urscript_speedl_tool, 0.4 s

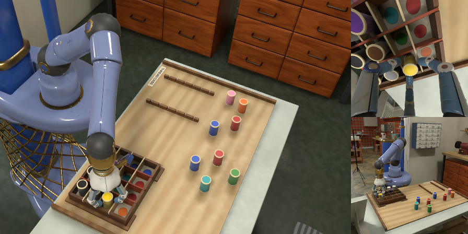R -141 1104 637, 1 100 -1, 23 -1 -97, 42, tips 0 -29 146, 25 15 146, -25 15 146. Base. Camera 1172, 4 75 66, 100 -6 0

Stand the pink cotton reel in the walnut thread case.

speedl(in_tool([0.096, -0.058, -0.088, 0.00, 0.00, 0.00]), a=5)
rq_move(177)
set_thumb([0.000, 0.000, 0.000])
set_index([0.000, 0.000, 0.000])
set_middle([0.000, 0.000, 0.000])
set_base([0.000, 0.000, 0.000])
